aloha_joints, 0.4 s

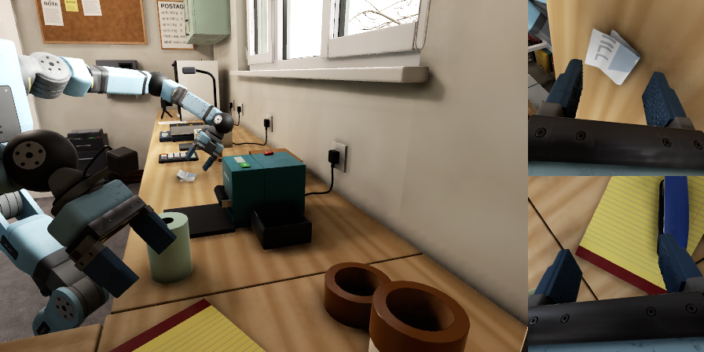R joints 76 16 -78 63 -130 53 37, 857 -73 927, 66 21 -72, 30 -96 0, 85. L joints 38 84 -58 96 115 -93 -34, 395 569 839, -42 -45 -79, 51 60 -61, 66. Torso joints 232. Camera 1165 -309 1153, -46 83 -31, 88 48 -1
[0.657, 1.474, -1.005, 1.677, 2.000, -1.616, -0.600, 0.70, 1.323, 0.278, -1.362, 1.101, -2.274, 0.924, 0.638, 0.90, 0.232]

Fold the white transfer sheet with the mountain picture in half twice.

[0.642, 1.636, -0.996, 1.893, 1.807, -1.276, -0.172, 0.70, 1.323, 0.278, -1.362, 1.101, -2.274, 0.925, 0.638, 0.90, 0.232]
